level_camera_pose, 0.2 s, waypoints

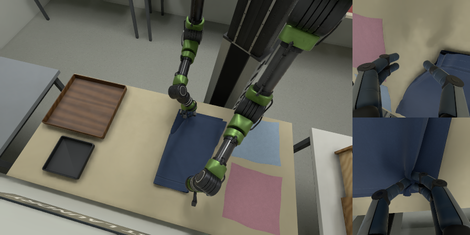R 100 988 538, 0 100 0, -97 0 26, 0, tips 0 -9 144, 12 6 146, -12 3 145. L 151 938 104, 33 94 -8, -91 34 23, 50, tips 0 34 145, 12 -33 146, -12 -33 146. Base. Camera 1016, 3 88 47, 100 -3 0
R525747384500600500403500526000t500500500i500500500m500500500 L538734276533594492409534523050t500500500i500500500m500500500 B500500500

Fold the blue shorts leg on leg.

R523746385500600500403500526000t500525485i500478488m500481489
